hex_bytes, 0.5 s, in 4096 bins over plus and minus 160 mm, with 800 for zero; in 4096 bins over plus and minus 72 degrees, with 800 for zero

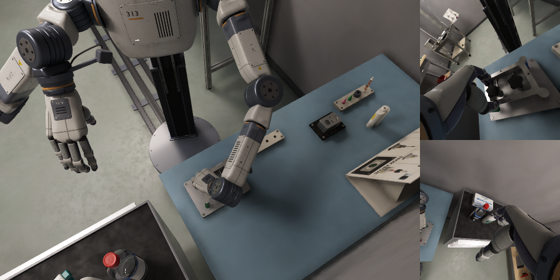R -289 605 322, 0 100 0, 15 0 -99, 96, tips 15 -12 123, 21 106 124, 4 106 125, -13 107 122, -28 104 102. L -37 1052 376, 1 100 0, 65 -1 -76, 45, tips 15 -16 124, 23 -77 125, 6 -77 125, -10 -41 66, -22 -40 59. Base. Camera 1156, -3 88 47, 100 4 0

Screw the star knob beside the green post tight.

80080080080080080000080080080080080080080080080080080080080080080080C7F680980680028287E80080080080080080080080080080080080080980D813800800800
